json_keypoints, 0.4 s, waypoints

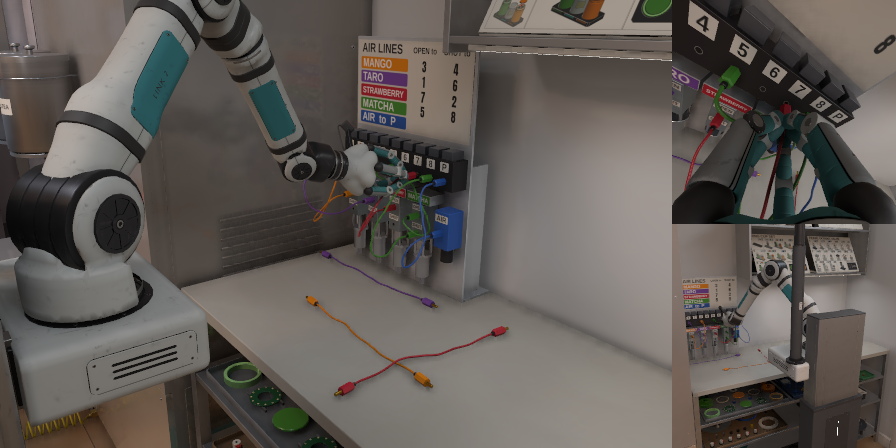R 753 227 280, 96 -10 -26, -17 -95 -28, 6, tips 0 -13 149, 8 -3 146, 4 8 146, -6 8 148, -6 -4 146. Base. Camera -85 -710 594, 55 77 -32, 81 -58 0
{"arm": {"points": [638.1, 238.7, 311.3, 755.6, 239.1, 283.8, 751.2, 214.5, 276.7], "thumb": [0.0, -13.3, 148.9], "index": [8.2, -3.3, 146.5], "middle": [4.3, 8.4, 146.4], "ring": [-6.2, 8.1, 148.0], "little": [-6.2, -3.9, 145.6]}, "base": [0.0, 0.0, 0.000]}

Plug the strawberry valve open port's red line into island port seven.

{"arm": {"points": [648.0, 239.1, 312.5, 765.1, 236.7, 284.2, 761.6, 217.8, 278.7], "thumb": [0.0, -8.4, 146.8], "index": [4.3, -1.3, 143.4], "middle": [2.1, 3.2, 143.5], "ring": [3.3, -5.5, 138.1], "little": [-3.9, -1.2, 143.8]}, "base": [0.1, 0.0, 0.000]}
